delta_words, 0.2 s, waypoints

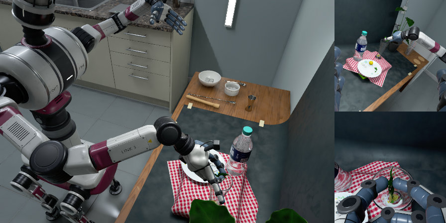R 175 650 434, 73 66 -17, -23 0 -97, 4, tips 0 -11 147, 23 104 128, 0 11 144, -23 -22 97. L 6 416 1034, 29 19 -94, -89 -31 -33, 126, tips 0 76 145, 23 -74 147, 0 -74 147, -23 -74 147. Camera 900, 1 67 75, 100 -1 0

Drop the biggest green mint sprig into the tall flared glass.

R right 0 open 7t500500499i500502498m500508500r500500500 L right 0
